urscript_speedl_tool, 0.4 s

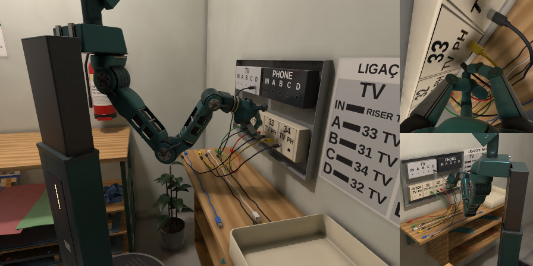R 231 273 853, 58 80 16, -77 60 -22, 16, tips 0 29 106, 9 5 151, -8 5 150. Base. Camera 493, 0 30 95, 100 -1 0

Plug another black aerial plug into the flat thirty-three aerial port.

speedl(in_tool([0.001, 0.007, -0.005, 0.00, 0.00, 0.00]), a=5)
rq_move(253)
set_thumb([0.000, 0.000, -0.005])
set_index([0.000, 0.000, 0.000])
set_middle([0.000, 0.000, 0.000])
set_base([0.000, 0.000, 0.000])
